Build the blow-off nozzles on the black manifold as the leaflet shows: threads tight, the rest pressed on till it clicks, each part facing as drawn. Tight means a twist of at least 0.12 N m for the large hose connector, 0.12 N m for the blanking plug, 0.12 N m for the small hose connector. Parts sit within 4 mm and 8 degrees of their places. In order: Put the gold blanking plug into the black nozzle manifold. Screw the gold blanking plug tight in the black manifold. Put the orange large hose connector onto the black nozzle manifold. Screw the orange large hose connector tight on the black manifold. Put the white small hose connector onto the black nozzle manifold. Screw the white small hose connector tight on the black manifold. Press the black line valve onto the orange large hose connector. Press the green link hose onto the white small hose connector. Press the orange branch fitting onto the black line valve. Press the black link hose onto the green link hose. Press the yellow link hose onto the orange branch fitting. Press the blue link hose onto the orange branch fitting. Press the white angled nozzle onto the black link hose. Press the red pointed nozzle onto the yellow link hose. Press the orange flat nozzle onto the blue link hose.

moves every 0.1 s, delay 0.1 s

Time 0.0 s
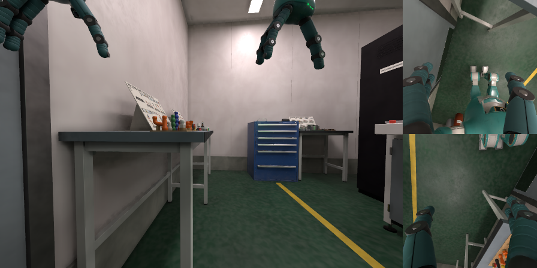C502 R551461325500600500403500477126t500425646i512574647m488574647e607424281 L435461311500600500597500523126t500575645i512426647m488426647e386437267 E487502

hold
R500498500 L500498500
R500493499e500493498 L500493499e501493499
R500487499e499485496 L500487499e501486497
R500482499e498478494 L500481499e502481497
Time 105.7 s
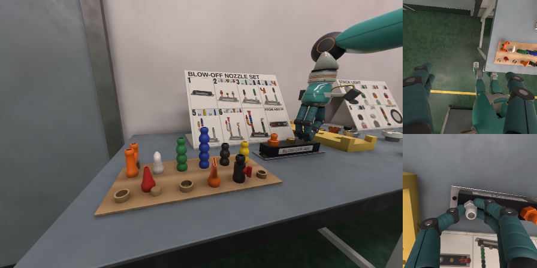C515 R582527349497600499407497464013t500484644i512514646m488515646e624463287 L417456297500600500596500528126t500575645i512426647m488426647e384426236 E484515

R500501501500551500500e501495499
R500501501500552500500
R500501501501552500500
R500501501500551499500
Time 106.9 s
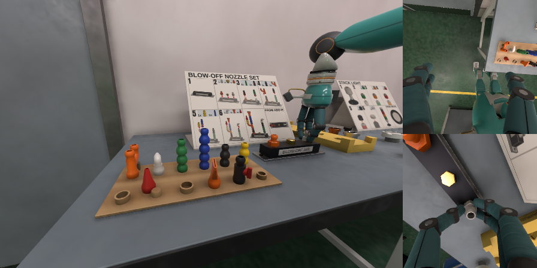C515 R582528349502600502537497593013t500484644i512514646m488514646e624462286 L417457297500600500596500528126t500575645i512426647m488426647e384426236 E484515

R501501502501552500500
R501501502500551500500
R501501502500551500500e498498504
R501501501500552500500
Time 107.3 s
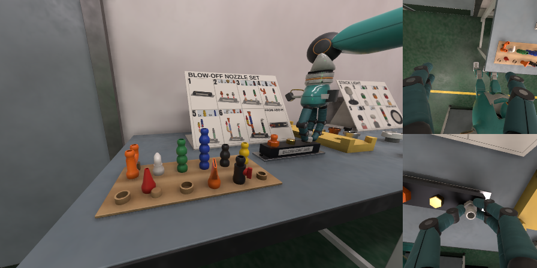C515 R582528349503600501591497541013t500484644i512514646m488514646e623463287 L417457297500600500596500528126t500575645i512426647m488426647e384426236 E484515

R502501501500552500500
R502501501500551500500
R502501501500551500500
R502501501500548500500
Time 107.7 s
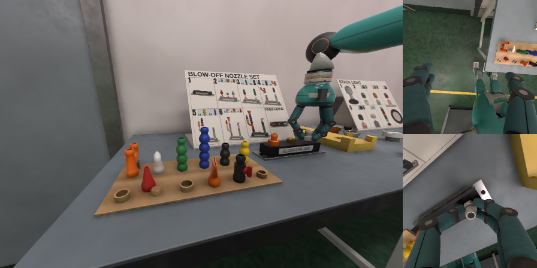C515 R582527349502600499594497465013t500484644i512514646m488514646e622462288 L417456297500600500596500528126t500575645i512426647m488426647e384426236 E484515

R502501500500529500500
R502501500500510499500
hold
hold
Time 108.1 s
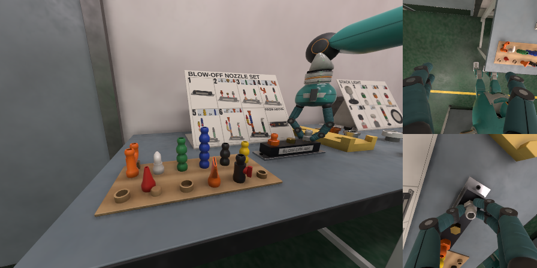C515 R582527349502600498575497434013t500484644i512514646m488514646e622462288 L417456297500600500596500528126t500575645i512426647m488426647e384426236 E484515

R500500500500500500500
hold
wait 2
R501500500500498500500t500520491i500484493m500484493
R501500499500495500500t500508497i500493498m500493498
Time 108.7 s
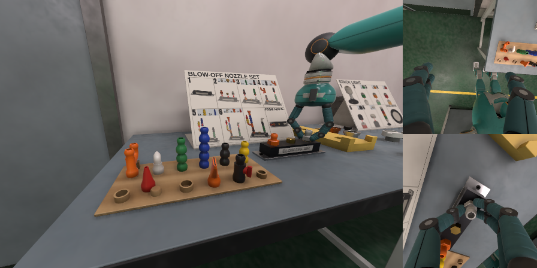C515 R582527349502600498575497433013t500484644i512514646m488515646e622462289 L417456297500600500596500528126t500575645i512426647m488426647e384426236 E484515

R502499499501494501500t500499500i500501500m500501500
R502498499502493502500t500498500i500502500m500502500
R501499499502488502500t500498500i500503500m500504500
R501499500501481501500t500498500i500505500m500504500
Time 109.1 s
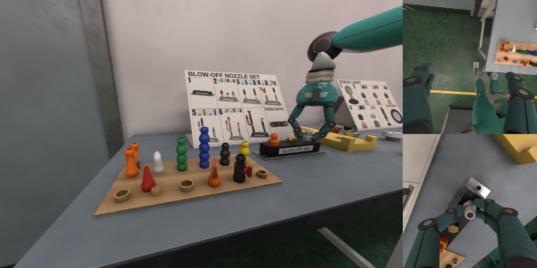C515 R582527349501600499580499440017t500481645i512515646m488515646e623461287 L417456297500600500596500528126t500575645i512426647m488426647e384426236 E484515

R500499500500468500500t500490500i500514500m500512500
R500500500500456500500t500487500
R500501500500450500500
R500500500500449500500t500497500i500504500
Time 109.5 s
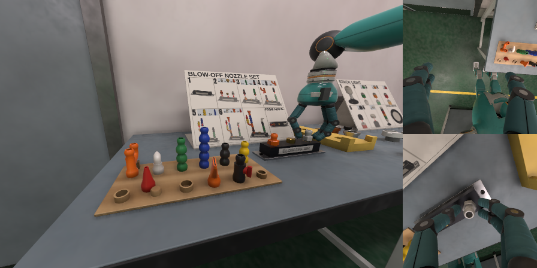C515 R582527349500600500598500483035t500473645i512525646m488525646e623462287 L417456297500600500596500528126t500575645i512426647m488426647e384426236 E484515

R500500500500449500500
R500500501500449500500
R500500501500449500500e500498502
R500500500500450500500
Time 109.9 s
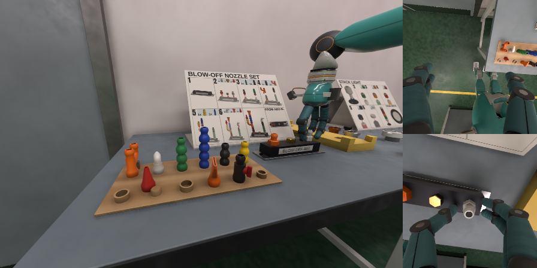C515 R582527349500600500582500557042t500469645i512529646m488529646e623462287 L417456297500600500596500528126t500575645i512426647m488426647e384426236 E484515

R499499500500450500500
R500500500500449500500
R500500500500449500500
R500500500500449500500
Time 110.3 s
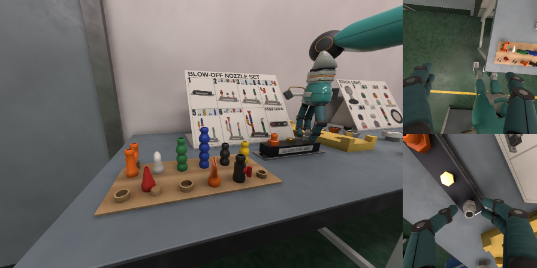C515 R582527349500600500519500598042t500469645i512529646m488529646e623462287 L417456297500600500596500528126t500575645i512426647m488426647e384426236 E484515

R500500500500449500500
R500500500500449500500
R500500500500449500500e500498500
R500501500500450500500
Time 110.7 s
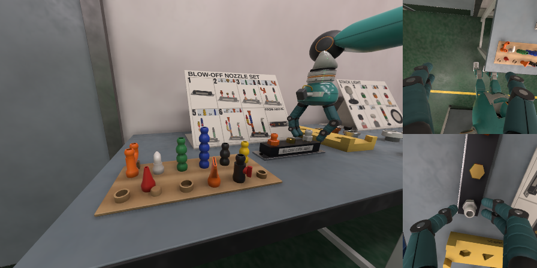C515 R582527349500600500445500584042t500469645i512529646m488529646e623463287 L417456297500600500596500528126t500575645i512426647m488426647e384426236 E484515

R500500500500450500500
R500501500500449500500
R500500500500449500500
R500500500500449500500
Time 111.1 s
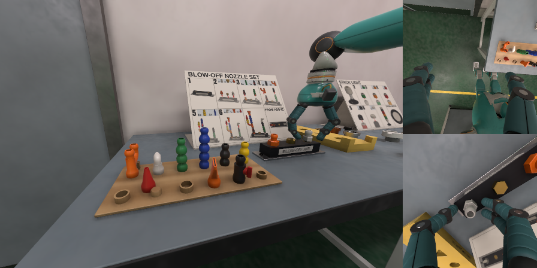C515 R582527349500600500402500522042t500469645i512529646m488529646e623463287 L417457297500600500596500528126t500575645i512426647m488426647e384426236 E484515

R500500500500449500500
R500500500500449500500e500498500
R500500500500449500500
R499500500500450500500
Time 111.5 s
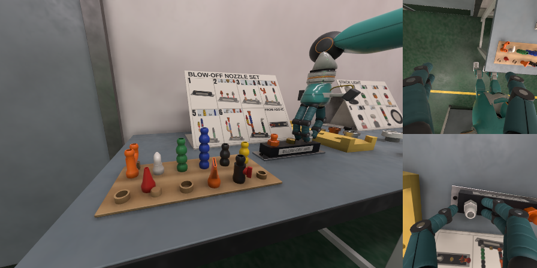C515 R582527349500600500415500447042t500469645i512529646m488529646e623463287 L417457297500600500596500528126t500575645i512426647m488426647e384426236 E484515

R499501500500450500500
R500500500500453500500
R501499500500471500500
R500500500501490500500
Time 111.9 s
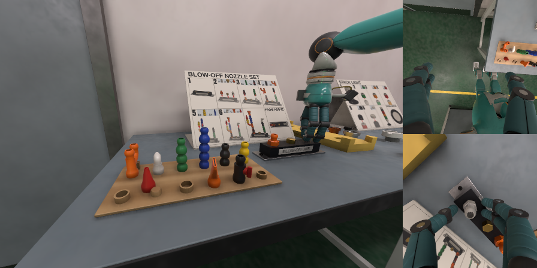C515 R582527349500600500474500403042t500469645i512529646m488529646e623464287 L417457297500600500596500528126t500575645i512426647m488426647e384426236 E484515

hold
R500500500500500500500
hold
Rt500504500i500496500m500496500
R500500499t500505500i500495500m500495500
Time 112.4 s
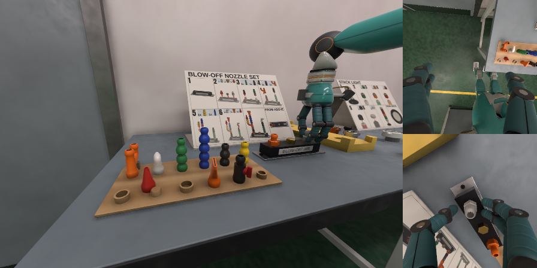C515 R582527349500600500483500401042t500469645i512529646m488529646e624464287 L417457297500600500596500528126t500575645i512426647m488426647e384426236 E484515

hold
Rt500505500i500495500m500495500
Rt500505500i500495500m500495500
Rm500495500
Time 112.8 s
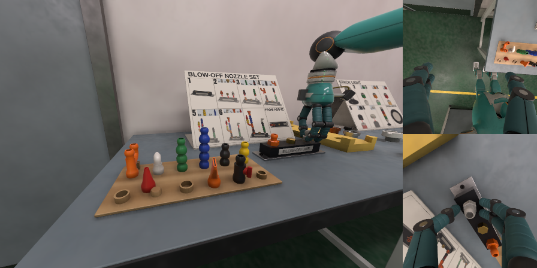C515 R582527349500600500483500402032t500475645i512524646m488524646e624464287 L417457297500600500596500528126t500575645i512426647m488426647e384426236 E484515

Rt500505500i500495500m500495500
Rt500505500i500495500m500495500
Rm500495500
Rt500499500i500495500m500495500
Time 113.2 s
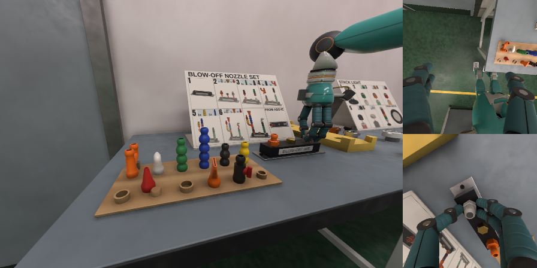C515 R582527349500600500483500402021t500480645i512519646m488518646e624464287 L417457297500600500596500528126t500575645i512426647m488426647e384426236 E484515

R500500500500504500500t500499500i500495500m500500499
R500500500500522500500t500502500i500499500m500499500
R501501500500542500500t500512496i500494497m500493497
R500501500500551500500t500520492i500489495m500486495e500496500
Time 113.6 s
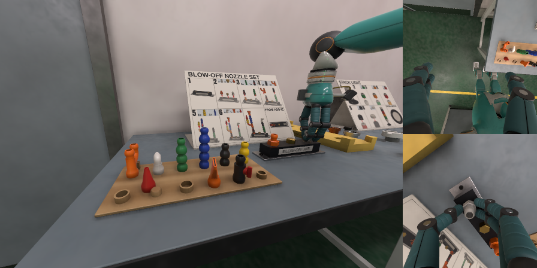C515 R582527349500600500469500405019t500480646i512515647m488517646e624464287 L417457297500600500596500528126t500575645i512426647m488426647e384426236 E484515

R500500500500553500500t500516494i500490496m500488496
R500500500500553500500t500517492i500488495m500487495
R500500500500553500500t500519491i500486494m500485494
R500499500500553500500t500522489i500484493m500483493
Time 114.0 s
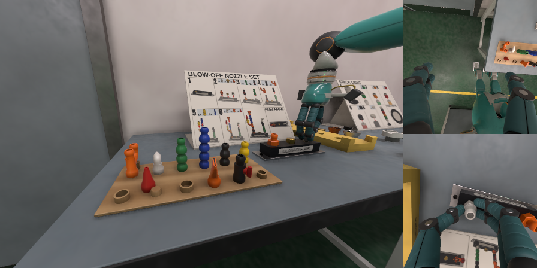C515 R582527349500600500410500455015t500483645i512515646m488515646e624463287 L417456297500600500596500528126t500575645i512426647m488426647e384426236 E484515

R500499500500553500500t500523488i500482492m500481492
R500499501500552500500
R500499501500553500500t500523489
R501499501500553500500e500496500
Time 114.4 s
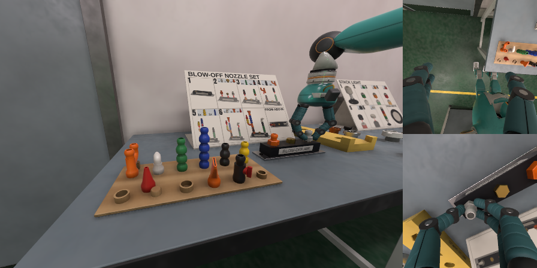C515 R582527349500600500406500533014t500484645i512515646m488515646e624463287 L417456297500600500596500528126t500575645i512426647m488426647e384426236 E484515

R501499501500553500500
R501499501500553500500
R501499501500553500500
R502499501500553499500
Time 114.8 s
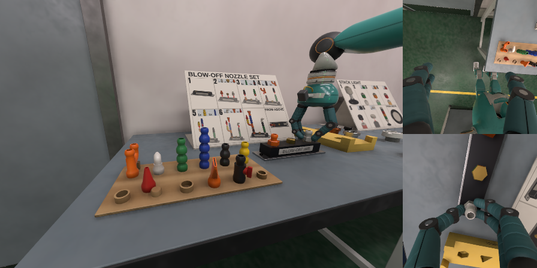C515 R582528349500600500459500591014t500484645i512515646m488515646e623463287 L417457297500600500596500528126t500575645i512426647m488426647e384426236 E484515

R502499501500553499500
R502499501500553500500
R502499501500553500500
R502499500500553499500e500496500
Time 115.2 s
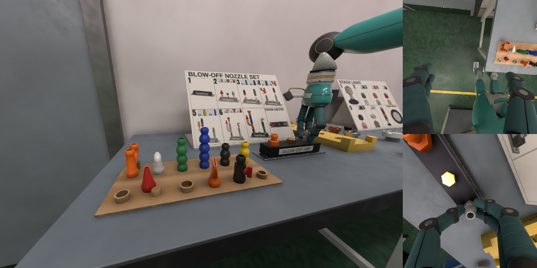C515 R582528349499600500537501593014t500483645i512515646m488514646e623463287 L417457297500600500596500528126t500575645i512426647m488426647e384426236 E484515

R502499500500553499500
R502499500500553500500
R502499500500553500500
R502499499500553500500
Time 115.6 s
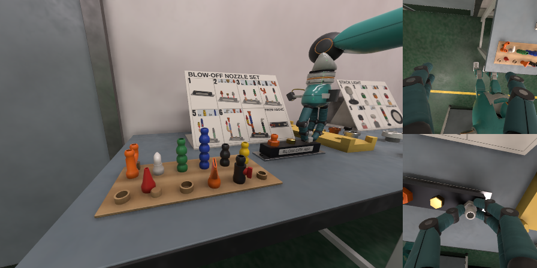C516 R582528349500600500592500538014t500483645i512515646m488514646e623462287 L417457297500600500596500528126t500575645i512426647m488426647e384426236 E484515

R502499499500553499500
R502500499500553499500
R502500499500550500500
R501500499500531500500
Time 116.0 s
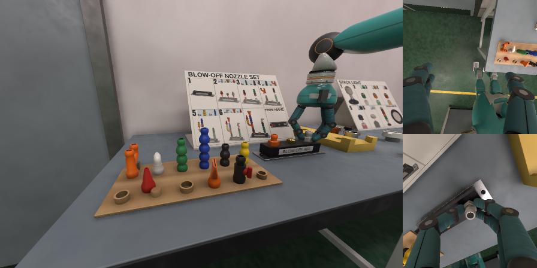C516 R582528349500600500592500460014t500483645i512514646m488514646e623463287 L417457297500600500596500528126t500575645i512426647m488426647e384426236 E484515

R501500499499511500500e500496500
hold
hold
R501499498500497500500t500518492i500487495m500487495
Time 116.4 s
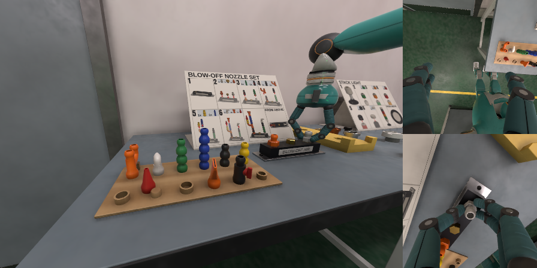C516 R582528349500600500577500436014t500483645i512514646m488514646e623462287 L417457297500600500596500528126t500575645i512426647m488426647e384426236 E484515

R501499499500495500500t500506498i500496499m500495499
R501499499500494500500t500499500i500501500m500501500
R501499499500492499500t500498500i500502500m500502500
R501499499500488499500t500498500i500503500m500504500
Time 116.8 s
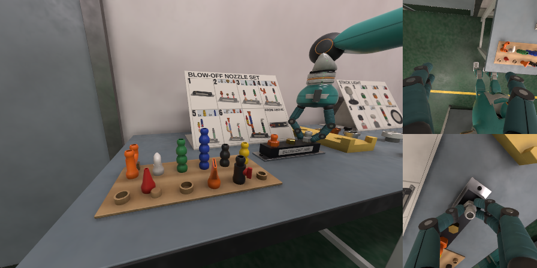C515 R582528349500600500580500440016t500482645i512515646m488515646e623462287 L417457297500600500596500528126t500575645i512426647m488426647e384426236 E484515

R501499499500481500500t500497500i500504500m500505500
R501499499500467500500t500489500i500512500m500514500
R500500500500454500500t500488499m500511500
R500500500500449500500t500492499
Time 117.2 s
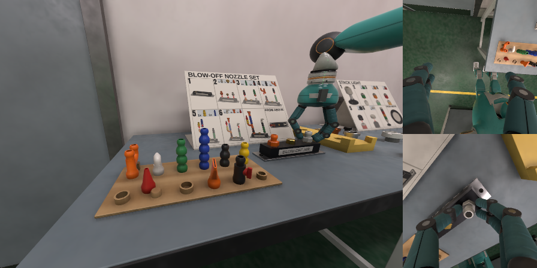C515 R582528349500600500595500469026t500477646i512520646m488520646e623462286 L417457297500600500596500528126t500575645i512426647m488426647e384426236 E484515

R500500500500449500500t500498500
R500500500500449500500
R499500500500448500500
R500500500500448500500e500499501
